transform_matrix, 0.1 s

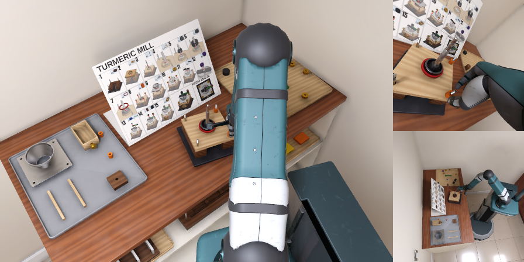R -102 -506 98, 0 -1 -100, -33 -94 1, 13, tips 15 27 125, 15 66 126, 6 43 74. Base. Camera 205 178 1029, -16 -60 -78, -96 28 -1
matrix: 0.942 -0.335 -0.002 -0.102 -0.335 -0.942 -0.013 -0.506 0.002 0.013 -1.000 0.098; gripper: 0.013; thumb: 0.015 0.027 0.125; index: 0.015 0.066 0.126; middle: 0.006 0.043 0.074
base: 0.000 0.000 0.000

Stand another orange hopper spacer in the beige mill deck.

matrix: 0.943 -0.333 -0.005 -0.101 -0.334 -0.943 -0.004 -0.506 -0.003 0.005 -1.000 0.129; index: 0.015 0.066 0.125
